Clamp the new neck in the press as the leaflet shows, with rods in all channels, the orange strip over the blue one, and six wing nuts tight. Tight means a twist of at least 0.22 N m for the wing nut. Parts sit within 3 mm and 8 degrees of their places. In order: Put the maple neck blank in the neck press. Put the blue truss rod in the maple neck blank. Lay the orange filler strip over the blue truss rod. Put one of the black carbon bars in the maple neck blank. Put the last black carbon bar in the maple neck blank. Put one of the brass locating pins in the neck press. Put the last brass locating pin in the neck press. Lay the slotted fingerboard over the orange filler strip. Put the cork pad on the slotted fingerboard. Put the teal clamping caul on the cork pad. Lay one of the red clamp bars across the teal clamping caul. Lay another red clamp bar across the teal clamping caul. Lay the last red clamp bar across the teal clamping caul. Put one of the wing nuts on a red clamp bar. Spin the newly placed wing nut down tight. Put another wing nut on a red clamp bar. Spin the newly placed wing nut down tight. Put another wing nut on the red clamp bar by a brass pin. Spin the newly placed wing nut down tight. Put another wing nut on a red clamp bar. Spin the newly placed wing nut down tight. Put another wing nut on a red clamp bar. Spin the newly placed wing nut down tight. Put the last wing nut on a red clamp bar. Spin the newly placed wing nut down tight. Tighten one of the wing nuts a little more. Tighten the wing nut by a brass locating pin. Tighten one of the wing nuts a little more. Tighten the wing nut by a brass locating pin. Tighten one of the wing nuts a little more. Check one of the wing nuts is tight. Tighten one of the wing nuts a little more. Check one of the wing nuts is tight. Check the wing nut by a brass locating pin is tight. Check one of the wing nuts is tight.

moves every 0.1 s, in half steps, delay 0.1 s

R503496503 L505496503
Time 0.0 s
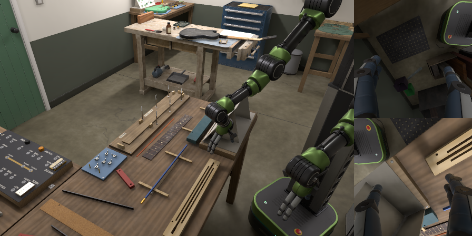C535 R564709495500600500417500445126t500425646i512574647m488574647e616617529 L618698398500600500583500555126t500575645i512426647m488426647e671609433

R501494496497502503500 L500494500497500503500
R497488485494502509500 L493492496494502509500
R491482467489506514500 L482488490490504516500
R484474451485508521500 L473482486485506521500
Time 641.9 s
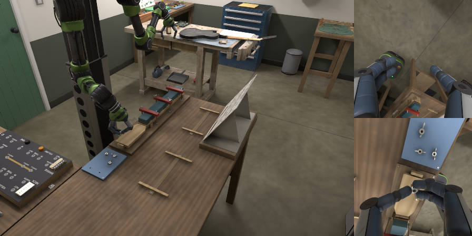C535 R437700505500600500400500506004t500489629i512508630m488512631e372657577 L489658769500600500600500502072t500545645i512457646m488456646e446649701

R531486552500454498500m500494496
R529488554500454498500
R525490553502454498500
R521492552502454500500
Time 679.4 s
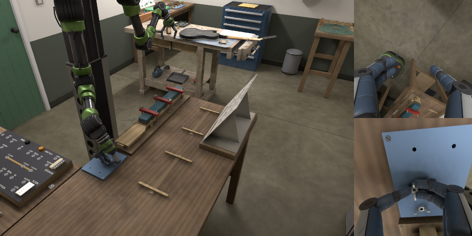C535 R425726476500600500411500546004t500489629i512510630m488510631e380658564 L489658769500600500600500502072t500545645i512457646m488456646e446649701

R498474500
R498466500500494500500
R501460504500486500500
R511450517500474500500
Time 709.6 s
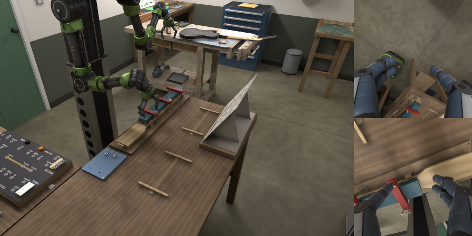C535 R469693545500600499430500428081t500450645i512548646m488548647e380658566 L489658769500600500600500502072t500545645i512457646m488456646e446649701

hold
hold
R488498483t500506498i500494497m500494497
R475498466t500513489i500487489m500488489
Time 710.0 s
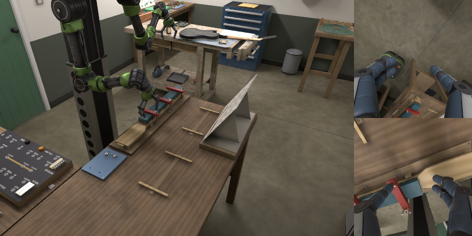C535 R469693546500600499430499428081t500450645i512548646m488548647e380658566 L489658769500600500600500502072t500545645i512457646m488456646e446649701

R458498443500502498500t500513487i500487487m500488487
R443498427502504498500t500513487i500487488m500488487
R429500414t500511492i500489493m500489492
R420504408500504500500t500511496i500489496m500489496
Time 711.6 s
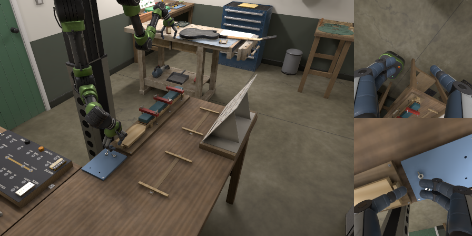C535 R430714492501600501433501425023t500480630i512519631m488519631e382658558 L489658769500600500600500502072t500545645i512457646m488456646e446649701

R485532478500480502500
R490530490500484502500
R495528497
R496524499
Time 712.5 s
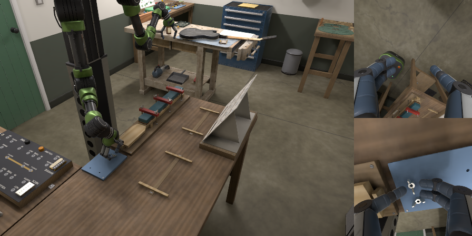C535 R427723488500600500444500417023t500480630i512520631m488519631e385657552 L489658769500600500600500502072t500545645i512457646m488456646e446649701

hold
hold
hold
hold
R500500500
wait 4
R500502502500496500500
R501506504500492500500
R501508504
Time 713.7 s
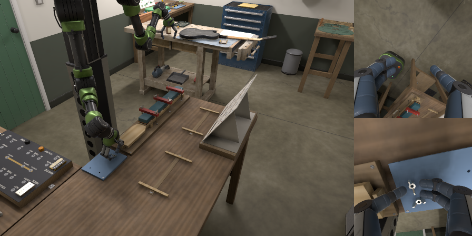C535 R428723488500600500444500417023t500480630i512520631m488519631e385657552 L489658769500600500600500502072t500545645i512457646m488456646e446649701

R500510502
R498510500
R498510500
R498508500
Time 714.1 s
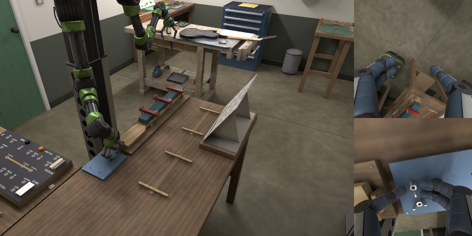C535 R428725489500600500446500416023t500480630i512520631m488519631e385657552 L489658769500600500600500502072t500545645i512457646m488456646e446649701

R498506500
R498506500
hold
R500504500
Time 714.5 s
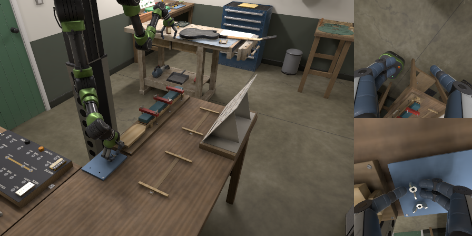C535 R428726489500600500446500416023t500480630i512520631m488519631e385657552 L489658769500600500600500502072t500545645i512457646m488456646e446649701

R500504500
hold
R498500500
Rt500499500
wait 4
Rt500503500i500496499m500496499
Rt500505500i500494499m500495499
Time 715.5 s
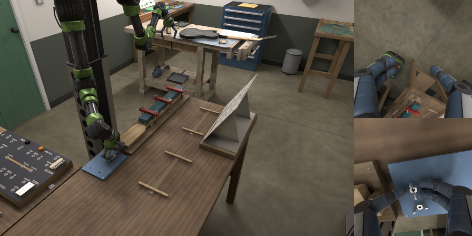C535 R428726489500600500446500416023t500480629i512520631m488519631e385657551 L489658769500600500600500502072t500545645i512457646m488456646e446649701

Rm500495499
Rt500505500i500495500m500495500
Rt500505500i500495500m500495500
Rt500505500i500495500
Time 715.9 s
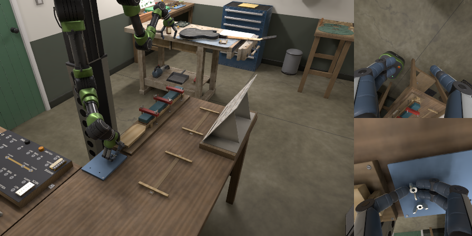C535 R428726489500600500446500416012t500485629i512514630m488514630e385657552 L489658769500600500600500502072t500545645i512457646m488456646e446649701

Rt500505500i500495500m500495500
Rt500499500i500495500m500501500
Ri500498500
R498502500t500502498i500499499m500498498
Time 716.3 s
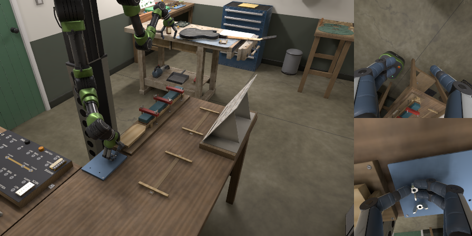C535 R428726489500600500446500416005t500488630i512509631m488512631e385657552 L489658769500600500600500502072t500545645i512457646m488456646e446649701

Rt500506497m500496498
Rt500505498m500497499
R498502500
Ri500499499m500497499
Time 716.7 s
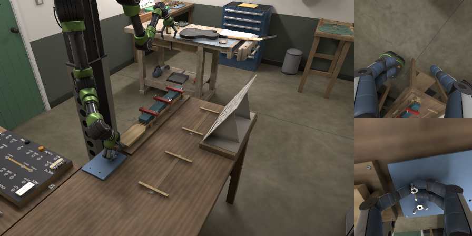C535 R428726489500600500446500416004t500489629i512509630m488512630e385657551 L489658769500600500600500502072t500545645i512457646m488456646e446649701

hold
R498502500
Ri500498499m500496499
Rt500504499
hold
hold
Rm500496498
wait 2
R498496500
R498490500
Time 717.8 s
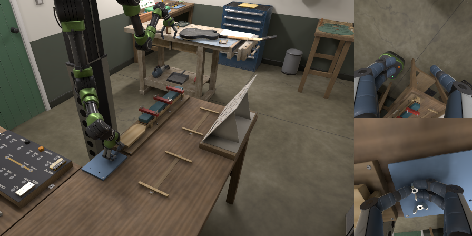C535 R428726489500600500446500416004t500489629i512509630m488512631e385657551 L489658769500600500600500502072t500545645i512457646m488456646e446649701

R498482500
R498472500
R500464502500506498500
R502454509500512498500
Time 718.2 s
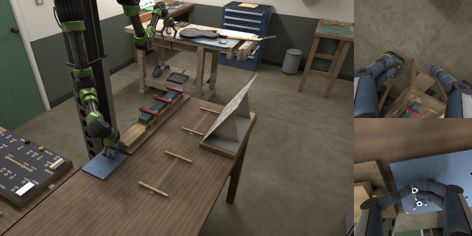C535 R428723489500600500446500416004t500489629i512509630m488512631e385657552 L489658769500600500600500502072t500545645i512457646m488456646e446649701

R510442529500516498500
R523432550500518500500
R534424574500516500500
R543422590
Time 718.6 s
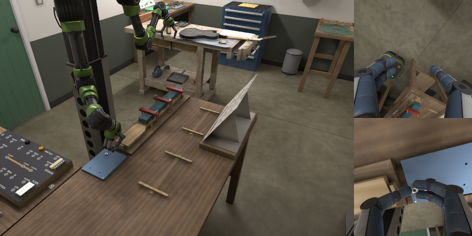C535 R431713494500600500439500421004t500489629i512509630m488512631e383657556 L489658769500600500600500502072t500545645i512457646m488456646e446649701

R546424597
R549428599500498498500
R550438604500494498500
R553450609502490498500
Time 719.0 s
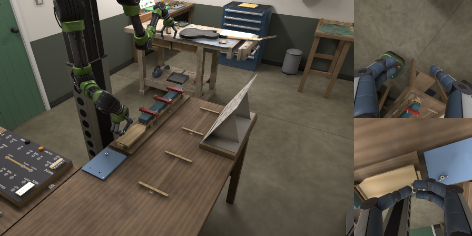C535 R439701510500600499437500422004t500489629i512509630m488512631e379658565 L489658769500600500600500502072t500545645i512457646m488456646e446649701

R554464613502482500500
R556476615502474500500
R557484618502470498500
R559490620502470498500
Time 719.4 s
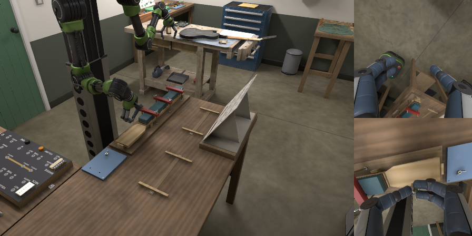C535 R449695529500600499446499416004t500489629i512509630m488512631e376658569 L489658769500600500600500502072t500545645i512457646m488456646e446649701

R557492620502470498500
R557492620502468498500
R557492618502468498500
R559492618502468498500
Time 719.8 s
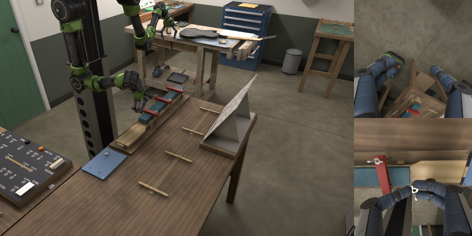C535 R458693549500600500462500408004t500489629i512509630m488512631e375658568 L489658769500600500600500502072t500545645i512457646m488456646e446649701

R557494620502468498500
R554496621502468498500
R554498621502466498500
R554502621502466498500
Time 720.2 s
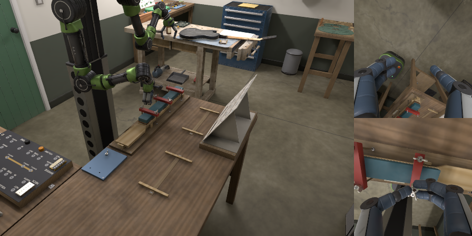C535 R468692570500600500479500402004t500489629i512509630m488512631e381658566 L489658769500600500600500502072t500545645i512457646m488456646e446649701

R554504623502464500500
R552504623502464500500
R550504624502464498500
R547504626502464498500
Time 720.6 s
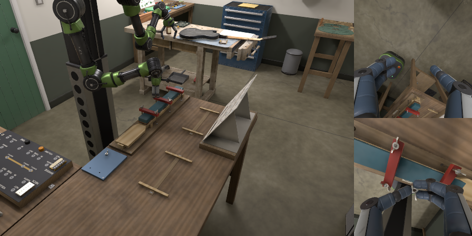C535 R477693590500600500499500400004t500489629i512509630m488512631e392657567 L489658769500600500600500502072t500545645i512457646m488456646e446649701

R543504627502466498500
R539504628500468498500
R536510629500468498500
R534516631502470498500
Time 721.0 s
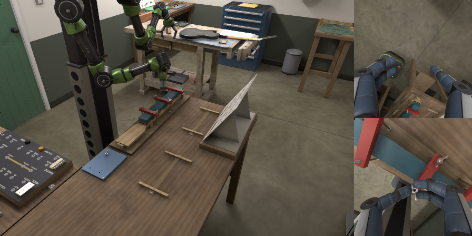C535 R484694612500600500519500402004t500489629i512509630m488512631e404654572 L489658769500600500600500502072t500545645i512457646m488456646e446649701

R526520627502472500500
R521520616502474500500
R515518596502478498500
R510512574502482498500
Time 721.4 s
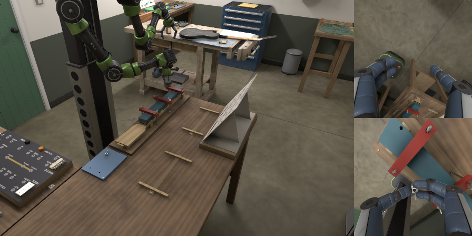C535 R489697633499600500534500406004t500490629i512509630m488512631e415650581 L489658769500600500600500502072t500545645i512457646m488456646e446649701

R504506546
hold
Rt500503498i500498500m500495497
hold
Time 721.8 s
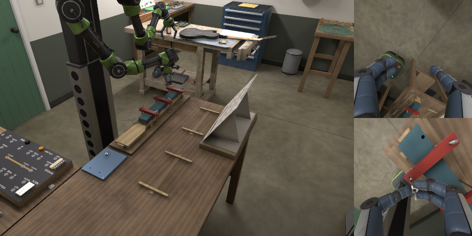C535 R490698640500600501540501408004t500490629i512509630m488512631e419647586 L489658769500600500600500502072t500545645i512457646m488456646e446649700

hold
hold
hold
hold
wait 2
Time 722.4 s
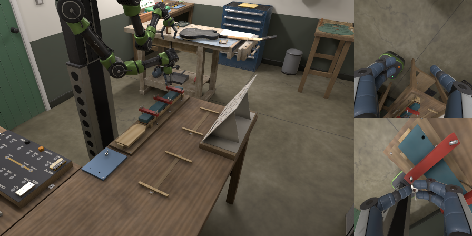C535 R490698640500600501540501408004t500489629i512509631m488512630e419647586 L489658769500600500600500502072t500545645i512457646m488456646e446649701

R500500502
R503500505502500500500
R506502510506500501500
R506504510507500504500
R505506507507500504500
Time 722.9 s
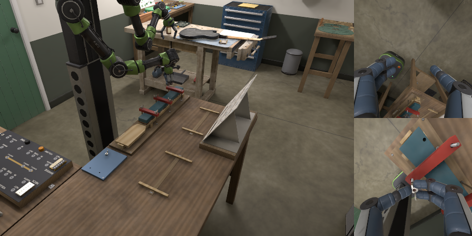C535 R491699641499600503540503408004t500489629i512509631m488512630e420646586 L489658769500600500600500502072t500545645i512457646m488456646e446649701

R503504505507500504500
R500502502
R498500502506500501500
hold
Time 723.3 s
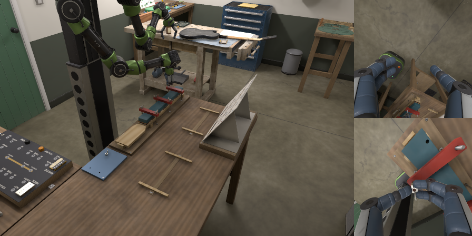C535 R492700642497600506540507409004t500489629i512509631m488512630e422645586 L489658769500600500600500502072t500545645i512457646m488456646e446649700

hold
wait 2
R498500500
R498502500
R498504500
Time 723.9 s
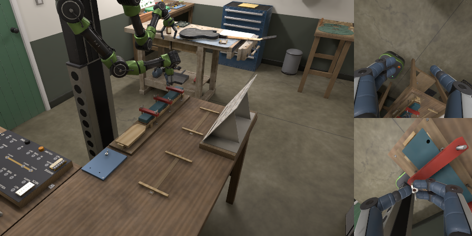C535 R492700643497600508540508409004t500489629i512509631m488512630e422645586 L489658769500600500600500502072t500545645i512457646m488456646e446649700

hold
R498504498
hold
R496502499
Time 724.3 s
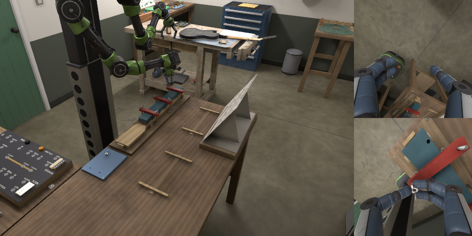C535 R492701643497600508540508409004t500489629i512509631m488512630e422645586 L489658769500600500600500502072t500545645i512457646m488456646e446649700

R496502499i500498498
R496504499
R496504499
R498504500
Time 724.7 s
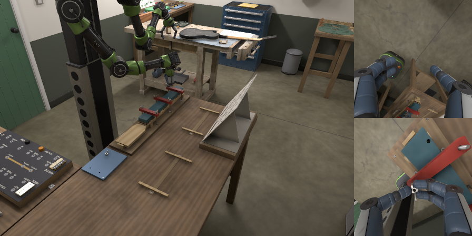C535 R492702642497600508540508409004t500489629i512509630m488512630e422645586 L489658769500600500600500502072t500545645i512457646m488456646e446649700

R498504502
R496506499
R496506499
R496506499
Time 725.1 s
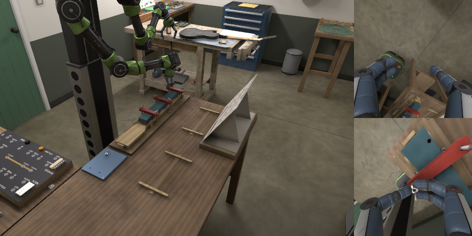C535 R492703643497600508540508409004t500489629i512509630m488512630e422645586 L489658769500600500600500502072t500545645i512457646m488456646e446649700

R498504500
R498504500
hold
R496502499
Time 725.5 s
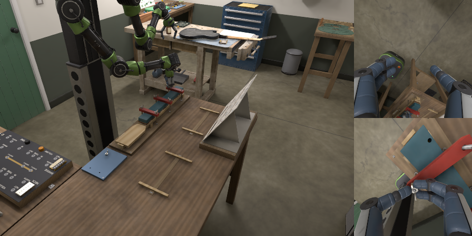C535 R492704643497600508540508409004t500489629i512509630m488512630e422645586 L489658769500600500600500502072t500545645i512457646m488456646e446649700

R496502499
hold
hold
R496498499
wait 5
R498498500500514500500
R498498500500530500500
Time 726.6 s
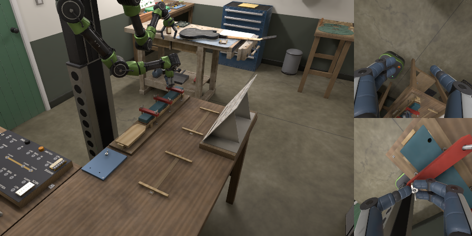C535 R492704643497600508540508409004t500489629i512509630m488511630e422645586 L489658769500600500600500502072t500545645i512457646m488456646e446649701

R498498500500540500500
R498498500500544500500
R498498500500546500500
R498498500500546498500
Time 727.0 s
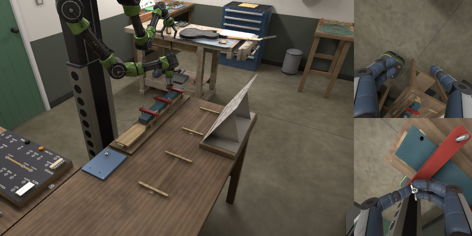C535 R492704643498600508522508403004t500489629i512509630m488512630e419647585 L489658769500600500600500502072t500545645i512457646m488456646e446649700

R498500500500546498500t500503499i500499500m500496499
R496500501500544498500t500502499
R496500501500544500500
R498500502500546500500m500496498
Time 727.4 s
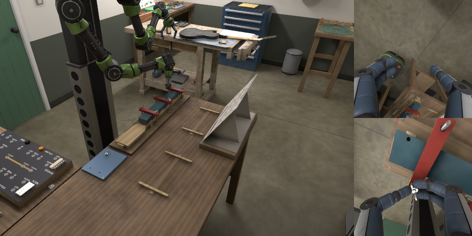C535 R493704643500600508495508400004t500489629i512509630m488512630e413650583 L489658769500600500600500502072t500545645i512457646m488456646e446649701

R498500500500546500500t500503498i500498499
R498500500500546498500m500495498
R498500500500546498500
R498500502500546498500
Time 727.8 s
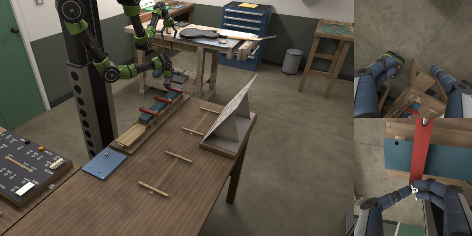C535 R493704642502600508470508405004t500489629i512509630m488512630e409652582 L489658769500600500600500502072t500545645i512457646m488456646e446649701

R498500502500544500500
R498500500500544500500
R498498500498544500500
R498498502498544500500
